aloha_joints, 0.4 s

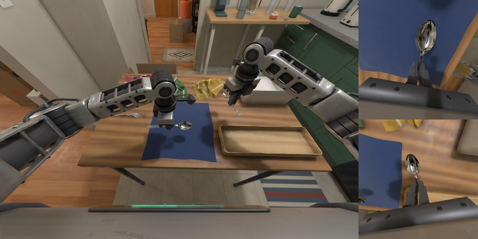R joints 58 41 -55 93 66 -103 23, 476 -229 962, 0 0 -100, 33 -94 0, 6. L joints 57 21 -71 105 61 -102 -15, 381 42 922, 0 -1 -100, -100 1 0, 7. Torso joints 475. Base. Head 0 54. Camera 113 0 1338, 58 0 -81, 0 -100 0
[0.995, 0.375, -1.244, 1.835, 1.069, -1.776, -0.269, 0.06, 1.009, 0.714, -0.956, 1.632, 1.159, -1.804, 0.400, 0.05, 0.475, 0.000, 0.000, 0.000, 0.000, 0.948]

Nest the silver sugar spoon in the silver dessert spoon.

[0.954, 0.294, -1.297, 1.812, 1.008, -1.754, -0.207, 0.04, 1.011, 0.735, -0.961, 1.669, 1.176, -1.808, 0.299, 0.04, 0.475, 0.000, 0.000, 0.000, 0.001, 0.947]
